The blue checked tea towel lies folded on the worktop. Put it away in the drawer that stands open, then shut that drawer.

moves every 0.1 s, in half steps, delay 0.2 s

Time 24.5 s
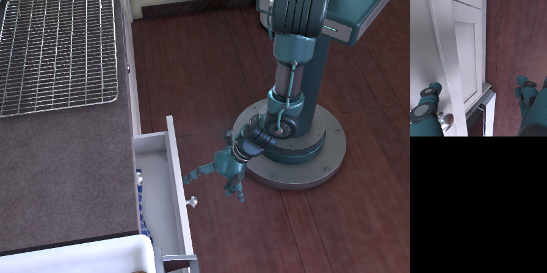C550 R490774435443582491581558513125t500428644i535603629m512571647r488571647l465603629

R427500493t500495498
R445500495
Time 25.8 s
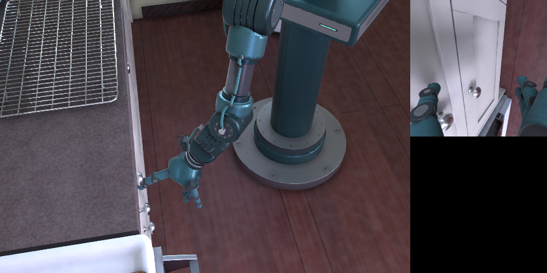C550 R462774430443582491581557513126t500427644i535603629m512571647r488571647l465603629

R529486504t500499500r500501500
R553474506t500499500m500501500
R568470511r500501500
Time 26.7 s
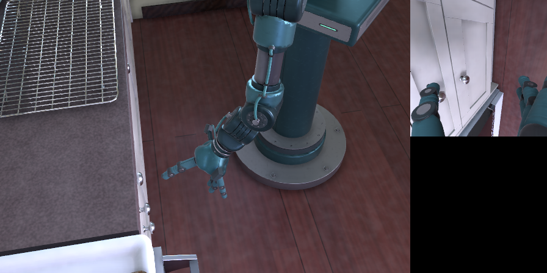C550 R481765434443582490581557513126t500424644i535603629m512573647r488574646l465603629

hold
hold
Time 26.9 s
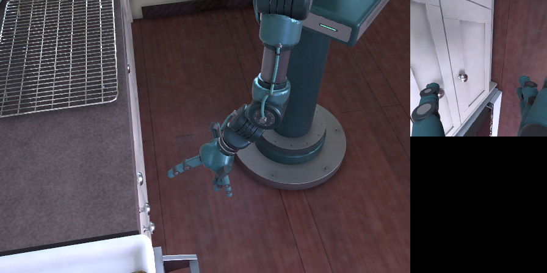C550 R484764434443582491581557513126t500424644i535603629m512574647r488574646l465603629

hold
hold
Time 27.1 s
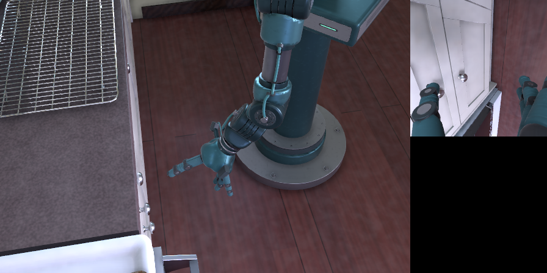C550 R484764434443582491581557513126t500424644i535603629m512574647r488574646l465603629

hold
hold
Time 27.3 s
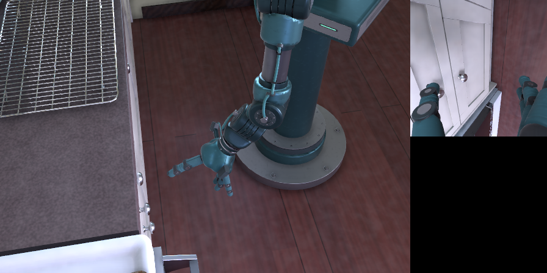C550 R484764434443582491581557513126t500424644i535603629m512574647r488574646l465603629

hold
hold
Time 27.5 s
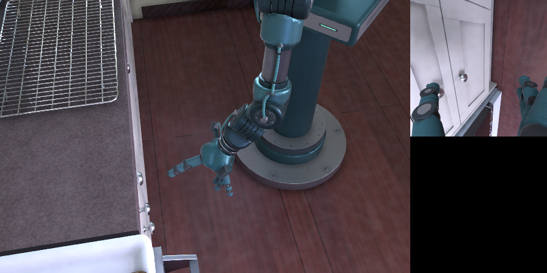C550 R484764434443582491581557513126t500424644i535603629m512574647r488574646l465603629

hold
hold
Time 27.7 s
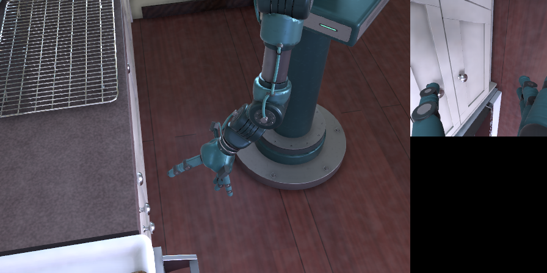C550 R484764434443582491581557513126t500424644i535603629m512574647r488574646l465603629

done
